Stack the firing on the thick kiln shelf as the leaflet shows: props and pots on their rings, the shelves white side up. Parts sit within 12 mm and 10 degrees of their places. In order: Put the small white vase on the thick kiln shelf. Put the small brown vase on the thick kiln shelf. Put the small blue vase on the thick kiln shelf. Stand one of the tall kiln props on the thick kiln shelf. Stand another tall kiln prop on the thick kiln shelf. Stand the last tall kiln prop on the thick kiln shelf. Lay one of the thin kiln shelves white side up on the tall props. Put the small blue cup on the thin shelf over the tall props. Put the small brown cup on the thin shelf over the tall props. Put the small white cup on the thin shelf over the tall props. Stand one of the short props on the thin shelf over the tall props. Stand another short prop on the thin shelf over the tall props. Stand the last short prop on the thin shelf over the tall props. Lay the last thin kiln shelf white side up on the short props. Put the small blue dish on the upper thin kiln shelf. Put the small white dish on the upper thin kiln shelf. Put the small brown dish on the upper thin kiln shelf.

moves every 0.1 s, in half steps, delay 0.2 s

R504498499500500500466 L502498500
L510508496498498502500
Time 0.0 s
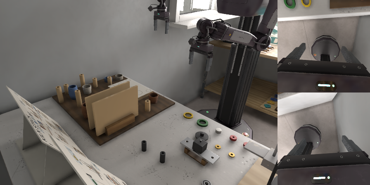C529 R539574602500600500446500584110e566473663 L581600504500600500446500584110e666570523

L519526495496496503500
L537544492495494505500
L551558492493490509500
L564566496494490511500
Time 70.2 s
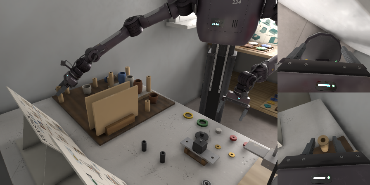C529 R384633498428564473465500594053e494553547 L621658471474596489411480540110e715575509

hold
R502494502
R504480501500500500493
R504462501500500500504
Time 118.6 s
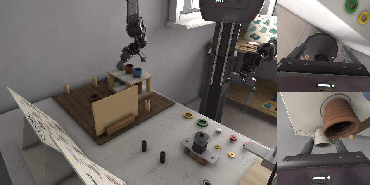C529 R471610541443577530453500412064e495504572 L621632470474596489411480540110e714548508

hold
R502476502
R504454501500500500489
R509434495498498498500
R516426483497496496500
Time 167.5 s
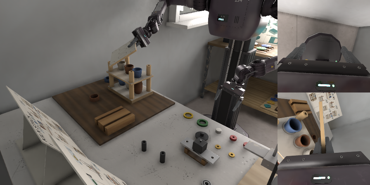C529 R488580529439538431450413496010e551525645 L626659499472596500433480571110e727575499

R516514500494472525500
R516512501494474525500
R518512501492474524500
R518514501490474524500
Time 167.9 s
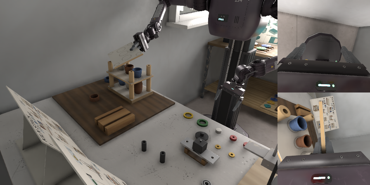C529 R490585529450526417468406490010e551526645 L626659499472596500433480571110e727575499

R516514501490476524500
R516512500489476522500
R514510502489476520500
R514508502489480518500
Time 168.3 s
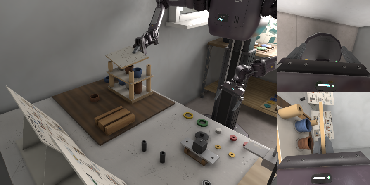C529 R494589529465512407486401492010e547528642 L626659499471596500433480571110e727575500

R512506502490484516500
R510504500492488511500
R508502501493492507500
R508498501495494507500
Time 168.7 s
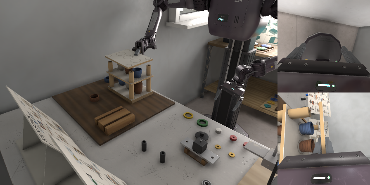C529 R496592530480503402498400497010e542531636 L626659499472596500433480571110e727575499

hold
hold
hold
R502502498496500503500
R502512498494498503500
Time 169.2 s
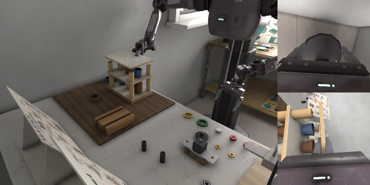C529 R497593530483501401500400499010e541533634 L626659499472596500433480571110e727575499

R504518499
R504516499497500505500
R504508501
R504502499
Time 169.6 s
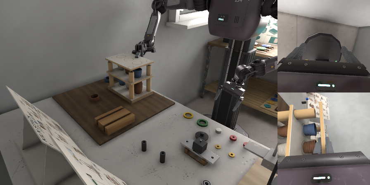C529 R497596529484500401500400500010e539535631 L626659499472596500433480571110e727575499

R504500499
R504502499498498500514
hold
R502498500
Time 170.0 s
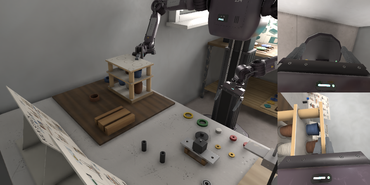C529 R497599529484499401501400501010e538537630 L626659499471596500433480571110e727575499

hold
hold
R502500502
hold
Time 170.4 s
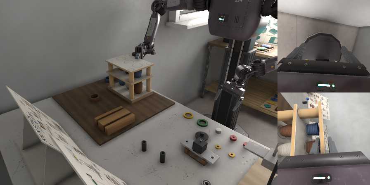C529 R497599529485499401501400501024e538537629 L626659499471596500433480571110e727575499

hold
R504498499
hold
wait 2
R505498521
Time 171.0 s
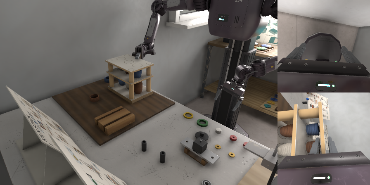C529 R497599529485498401501400501024e538538629 L626659499471596500433480571110e727575500

R509498545502500502500
R515498572
R520496588500502500540
R517494582500502500540
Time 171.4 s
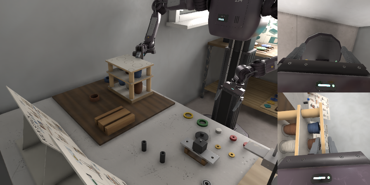C529 R498599536484499401501400501024e540536631 L626659499471596500433480571110e727575499

R508488564502504498540
R487468536508516489540
R470446515513526482536
R464436506517532477500
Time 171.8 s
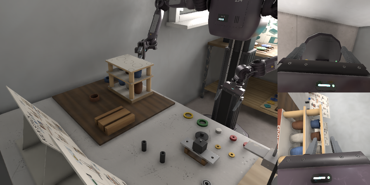C529 R500597553480502402499400499047e545532639 L626659499472596500433480571110e727575500

R460438504518538475500
R455454507518542471500
R451476510517544465500
R449490512514546461500
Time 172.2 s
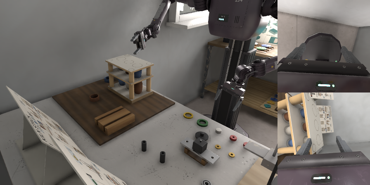C529 R491584554457519412479403490076e560519652 L626659499471596500433480571110e727575500

R449498512512548462500
R449502510508548462500
R451506512506546461500
R454508513502546459500
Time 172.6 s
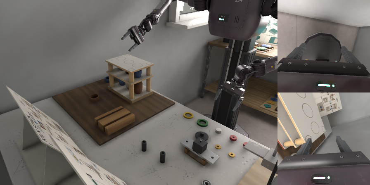C529 R479583557438542434448415495076e565516654 L626659499471596500433480571110e727575500

R455510513500548460500
R457514511496548460500
R459516510494546460500
R461524510490546461500
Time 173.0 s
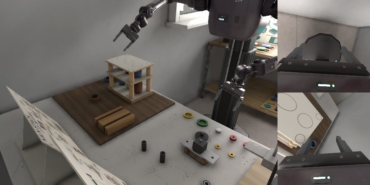C529 R467585560434562457426435518076e558520650 L626659499471596500433480571110e727575500

R463530508486546462500
R467548507487540466500
R470564505485536472500
R470582503484536474500
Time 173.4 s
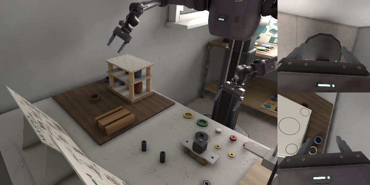C529 R458592562443577472423461550076e546525640 L626659499471596500433480571110e727575500

R468594503482534476500
R470598503482532478500e470524452
R476598504483528480500e474528451
R480586503486522488500
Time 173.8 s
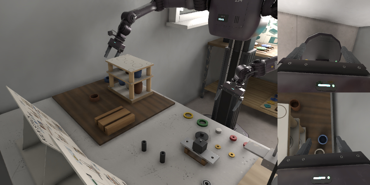C529 R451612563453585475434484573076e538530630 L626659499471596500433480571110e727575499

R488576504489516492500
R494552501491510495500
R498530500496506499500
R500512500
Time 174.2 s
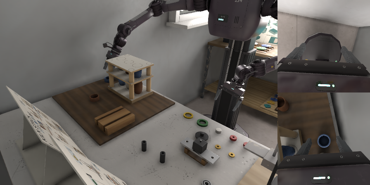C529 R446631564457586473445499584076e533537621 L626659499471596500433480571110e727575499

R502502502500500500500
hold
hold
hold
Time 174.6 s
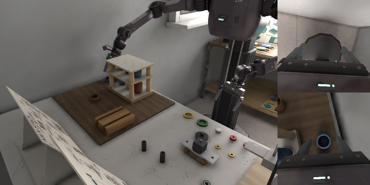C529 R446634564457586473447500585076e533540619 L626659499471596500433480571110e727575499

hold
R502496498
hold
hold
R504496499
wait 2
R504512499
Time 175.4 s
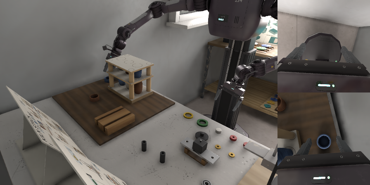C529 R446634564457586473446500584076e533540619 L626659499471596500433480571110e727575499

R504530499
R506540499
R504540501
R504530499
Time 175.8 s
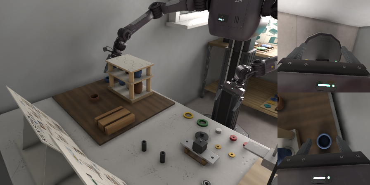C529 R446637564457586473446500584076e532541617 L626659499471596500433480571110e727575499

R504518501
R502506500
hold
hold
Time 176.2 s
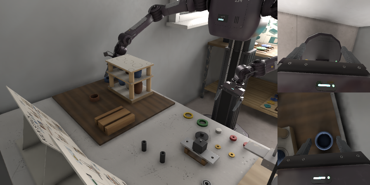C529 R447644564457586473446500584076e532545615 L626659499471596500433480571110e727575499

R502496502500500500470
hold
hold
hold
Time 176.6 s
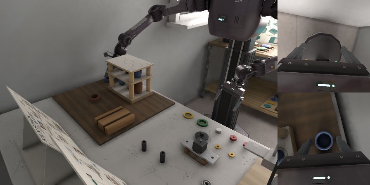C529 R447645564457586473446500584076e532545614 L626659499471596500433480571110e727575499

R502498500
hold
R502496500
R502480500500500500493
R500462500
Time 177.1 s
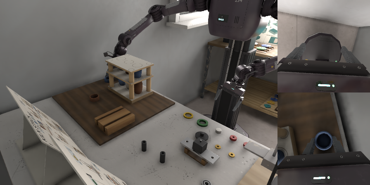C529 R447645564457586473446500584051e532545614 L626659499471596500433480571110e727575499

R502456500
R502462500
R500476498
R500490500500500500504
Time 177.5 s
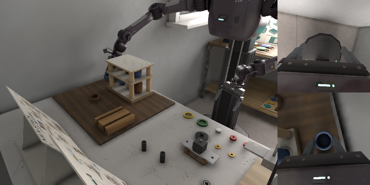C529 R446638564457586473447500584051e532542617 L626659499471596500433480571110e727575499

R502498500
hold
hold
hold
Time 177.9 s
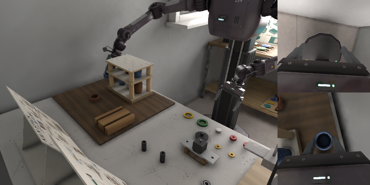C529 R446636564458586473446500584051e533541618 L626659499472596500433480571110e727575499

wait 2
R504478497
R507456495500498500500
R513432492500496500500e501468518
R517414491500496500500
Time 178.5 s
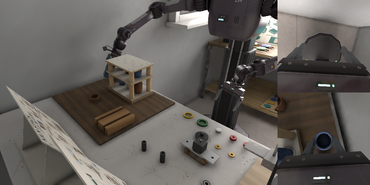C529 R446633563457586473446500584051e533540619 L626659499472596500433480571110e727575499

R518404487500494500500
R522402482500494500500
R521400480500494500500
R523402478500492500500
